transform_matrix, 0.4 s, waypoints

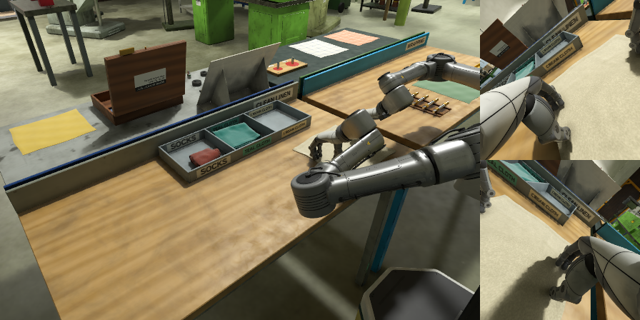R 530 -54 18, 2 0 -100, 100 1 2, 44, tips 14 20 134, 25 80 135, 7 80 135, -11 79 132. L 526 171 17, 2 0 -100, -100 -2 -2, 45, tips 13 -19 134, 25 -81 135, 6 -80 135, -12 -80 131. Base. Camera -64 1094 755, 62 -53 -58, -65 -76 -1
right matrix: -0.013 1.000 0.016 0.530 1.000 0.013 0.000 -0.054 -0.001 0.016 -1.000 0.018; gripper: 0.044; thumb: 0.014 0.020 0.134; index: 0.025 0.080 0.135; middle: 0.007 0.080 0.135; ring: -0.011 0.079 0.132
left matrix: 0.019 -1.000 0.018 0.526 -1.000 -0.019 -0.002 0.171 0.002 -0.018 -1.000 0.017; gripper: 0.045; thumb: 0.013 -0.019 0.134; index: 0.025 -0.081 0.135; middle: 0.006 -0.080 0.135; ring: -0.012 -0.080 0.131
base: 0.000 0.000 0.000

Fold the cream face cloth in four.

right matrix: -0.012 1.000 0.017 0.530 1.000 0.012 -0.001 -0.054 -0.001 0.017 -1.000 0.015; gripper: 0.033; thumb: 0.015 0.026 0.134; index: 0.025 0.074 0.135; middle: 0.007 0.074 0.135; ring: -0.011 0.069 0.132
left matrix: 0.018 -1.000 0.017 0.526 -1.000 -0.018 -0.002 0.172 0.002 -0.017 -1.000 0.014; gripper: 0.024; thumb: 0.015 -0.024 0.134; index: 0.025 -0.075 0.135; middle: 0.006 -0.074 0.135; ring: -0.012 -0.072 0.131
